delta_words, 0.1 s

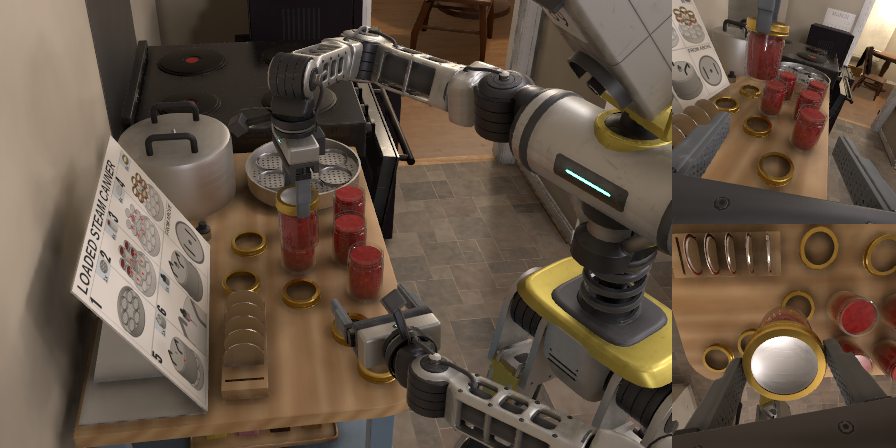R -59 650 976, 0 100 0, -30 0 95, 70. L 56 714 797, -32 17 93, 94 0 33, 94. Base. Camera 891, 0 59 81, 100 -1 0

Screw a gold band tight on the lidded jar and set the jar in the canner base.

R left 1 up 3 away 66 cw 2 close 12 L right 18 near 6 tipaway 0 B500500500
